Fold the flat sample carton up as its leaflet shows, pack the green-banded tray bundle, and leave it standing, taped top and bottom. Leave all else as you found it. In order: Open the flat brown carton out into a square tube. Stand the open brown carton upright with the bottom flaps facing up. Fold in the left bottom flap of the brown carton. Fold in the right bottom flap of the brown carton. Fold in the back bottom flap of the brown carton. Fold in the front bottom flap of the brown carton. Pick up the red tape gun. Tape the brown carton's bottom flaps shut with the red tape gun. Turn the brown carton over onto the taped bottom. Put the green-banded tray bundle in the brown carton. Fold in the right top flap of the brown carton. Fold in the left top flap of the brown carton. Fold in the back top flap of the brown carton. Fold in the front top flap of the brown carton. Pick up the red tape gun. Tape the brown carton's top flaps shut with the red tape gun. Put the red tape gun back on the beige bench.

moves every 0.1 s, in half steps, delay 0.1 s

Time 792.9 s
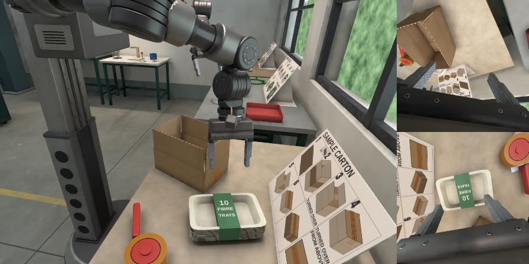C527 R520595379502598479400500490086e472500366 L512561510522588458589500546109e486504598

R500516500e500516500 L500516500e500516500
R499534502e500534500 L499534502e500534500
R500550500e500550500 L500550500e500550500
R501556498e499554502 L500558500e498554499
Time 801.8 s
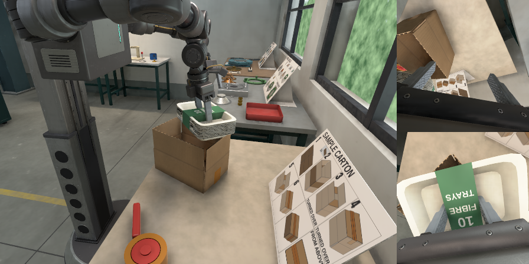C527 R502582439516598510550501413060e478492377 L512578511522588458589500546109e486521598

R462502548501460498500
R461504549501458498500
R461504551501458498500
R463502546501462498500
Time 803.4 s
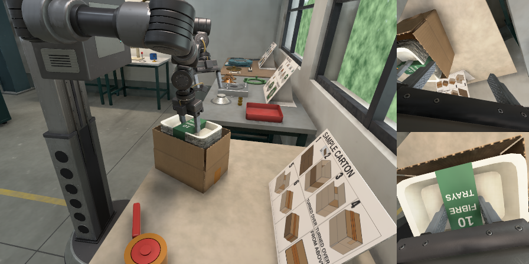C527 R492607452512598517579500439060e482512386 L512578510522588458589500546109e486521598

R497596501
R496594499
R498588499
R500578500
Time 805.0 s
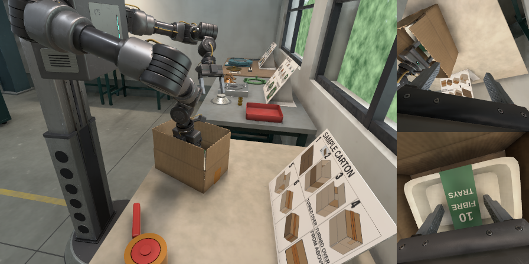C527 R491629452513598517579500438091e479530387 L519585503511584448592511537081e486528595

R502398501 L498546445463522501500
R500392500500500500509 L474538458462520494470
R497388501 L458534475461518489500
R505394498 L452536490459516488476
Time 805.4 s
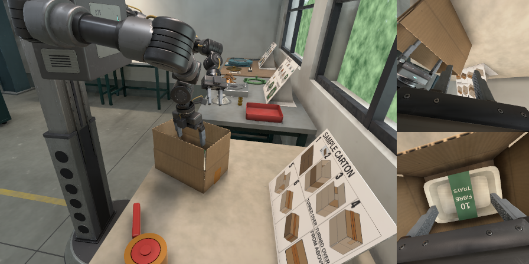C527 R492609452514598517579500438110e482514385 L516593494504569428596517521037e481540596

R538432480505500498500 L448540508460514487500
R570474459508500495500 L443542521460514487477
R576492431504500495500 L430544531464510488500
R559494414496500499500 L419544537468506490500e415530553
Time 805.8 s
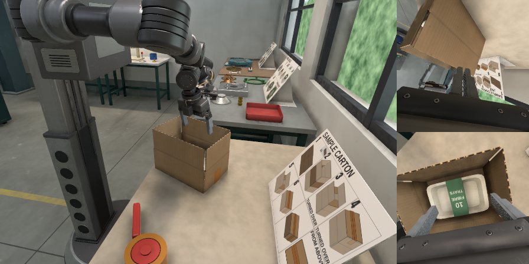C527 R502600445516597520579500438110e478508376 L505601497501549413599512508000e466550606

R527522418487500506500 L402532532481494495500e414518555
R503552437483500515500 L391518520492484499500e416510551
R492548465486500514500 L394512495503472503500e426516536
R497522486 L408510473511466504500e438528515
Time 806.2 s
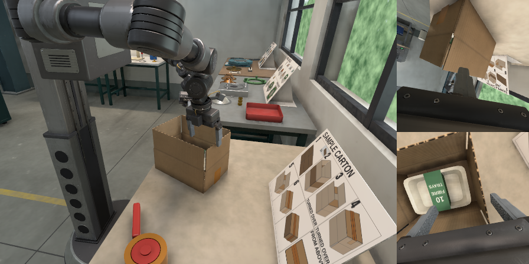C527 R505606432509599512579500438110e477509374 L485606501510542410598511516000e450553615

L419508449513462501500e446554490
L429502434512460496500
L438500427512460492500
L445496425513460490500
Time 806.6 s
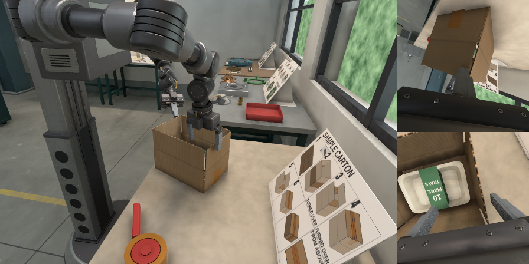C527 R505607432509599511579500438110e478510375 L471607490533549419591507541000e439567610

L448498430516466493500
L447502437519470501500
L458504454517480505500
hold
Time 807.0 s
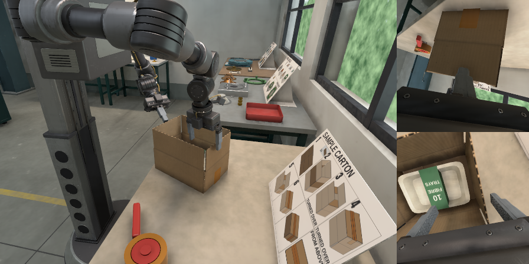C527 R505607432509599511579500438110e478510375 L461607478548556433581501558000e415590588

L497502492504496500500
hold
hold
hold
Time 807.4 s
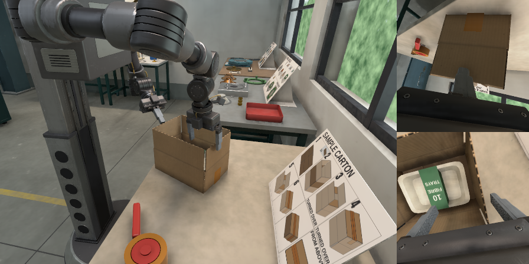C527 R505607432509599511579500438110e478510375 L461607478549558435580500560000e411592584

hold
hold
R499502497
L500500500
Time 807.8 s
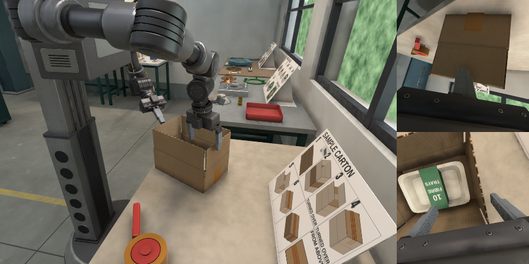C527 R505607432509599511579500438110e478510375 L461607477549558435580500560000e411592584

hold
hold
R488504508 L515502489
R478510519500502500500 L532506478
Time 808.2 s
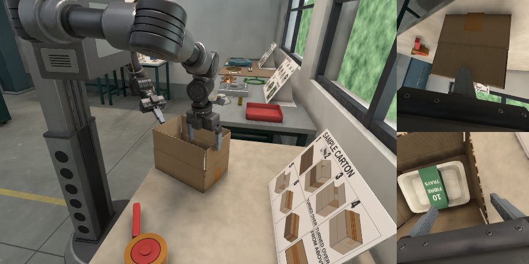C527 R504607432509599511579500438110e478510375 L461608477549558435580500560000e412592584

R468512526 L551512468
R468512528 L555522463
R465514529 L551536464
R462518530e507514520 L539546472e554496487
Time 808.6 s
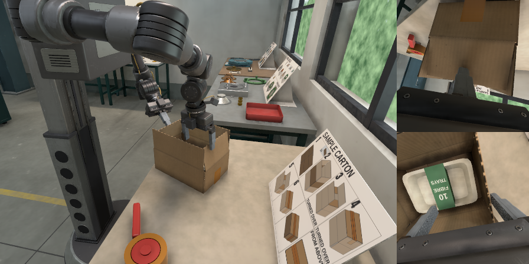C527 R498609437509599510578499437110e479512377 L471611470549557434580500560000e425592580

R464524531e507518520 L526552482e533496493
R467530530e505524519 L516552493e513498499
R471536525e504528517 L504552501
R472538521 L496546505
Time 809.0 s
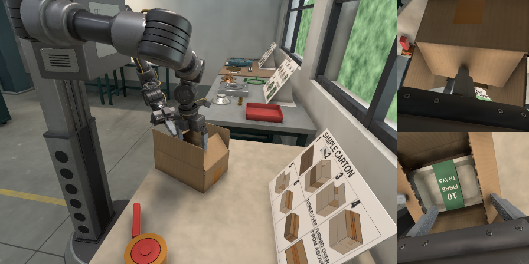C527 R492615442510599510578499437110e480516382 L475619467549556434580500560000e429592578

R476542517 L492532505
R479546515
R482550512
R485550511
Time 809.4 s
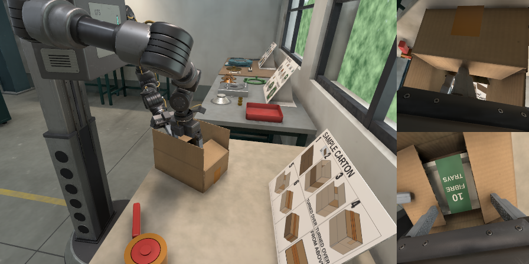C527 R488623445510599510578499438110e480523384 L474623468549557434580500560000e427592579

R491536507
hold
hold
R493524506505500498500
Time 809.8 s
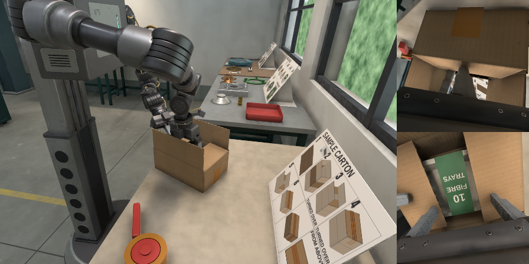C527 R488624445508599508578499438110e480524386 L474623468549557434580500560000e427592579

hold
hold
L484482513
L471466525498502499500
L473468526489512500500
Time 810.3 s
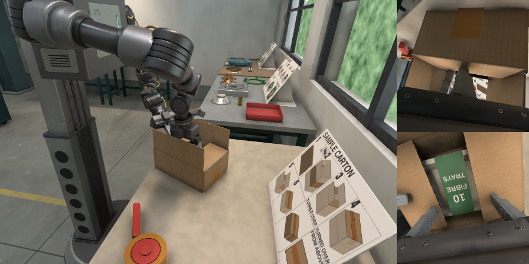C527 R488624445507599508578499438110e481524386 L472621469549558434580500560000e425592581

L484488524480524503514
L484498535477530508508
L476502555481534516515
L474506572491532524500
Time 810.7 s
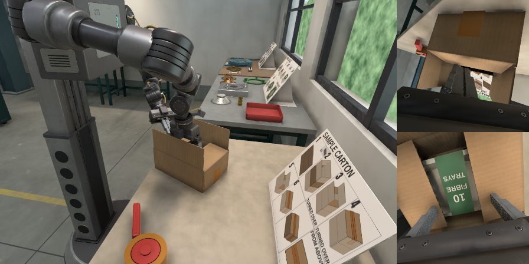C527 R488624445507599508579499438110e481524386 L467619475537550422588509547014e433581596

L483516581501530530510
L502518572513524533500
L521514557521518534512
L538502541526514532500
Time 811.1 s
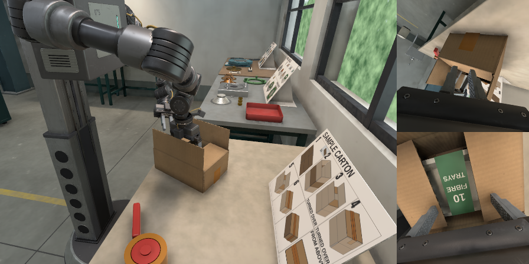C527 R488624445507599508579499438110e480524386 L465621489512557419592525531031e446567607

L551490535529510531520
L568474535526508532500e606434477
L584464533522504532513e599434472
L599458517512498530500
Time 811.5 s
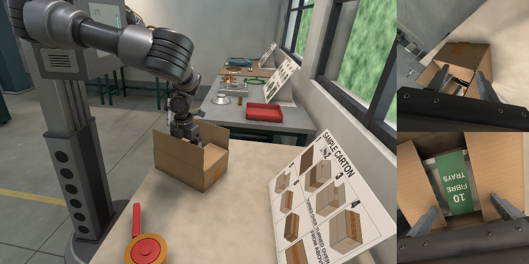C527 R488624445507599508579499438110e481524386 L475618496495571429587538531063e464556603

L607456495502490527500
L608464465496486522500
L606476443493484517500
L599486427493482512500
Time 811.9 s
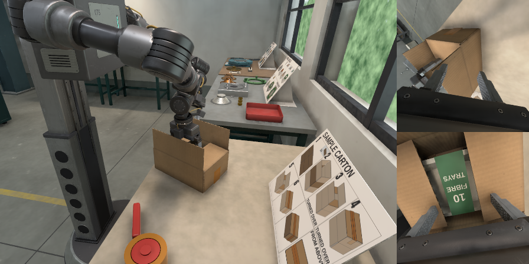C527 R488624445507599508579499438110e481524386 L495611494487570429577552537063e476552593

L590490428495482509500
L559494452498488506500
L527498480499494502500
hold
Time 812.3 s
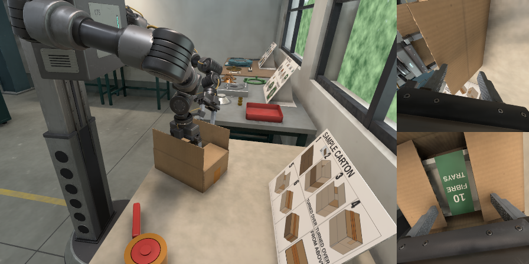C527 R488624445507599508579499438110e481524387 L510609482490567426570557542063e482553583

hold
hold
hold
hold
L502502501
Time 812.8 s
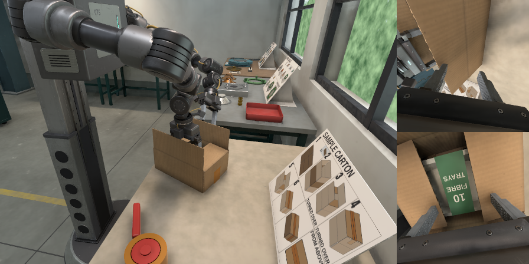C527 R488624445507599508579499438110e481524386 L510609482491567426570557543063e482553583

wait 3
L495506490
L486512480
L479518472
L479522472
